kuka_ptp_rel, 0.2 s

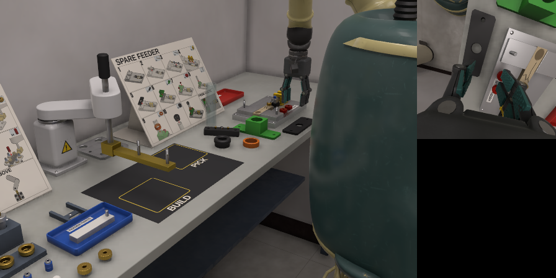R joints 147 7 -42 125 36 -30 20, 478 -549 935, 0 0 -100, 100 -3 0, 56. Torso joints 604. Base. Camera -132 960 1449, 50 -78 -38, -84 -54 0

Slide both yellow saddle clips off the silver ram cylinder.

PTP_REL {A1 -2.15, A2 0.48, A3 -1.36, A4 -6.37, A5 -1.37, A6 -4.72, A7 1.78}
GRIP(47.7)
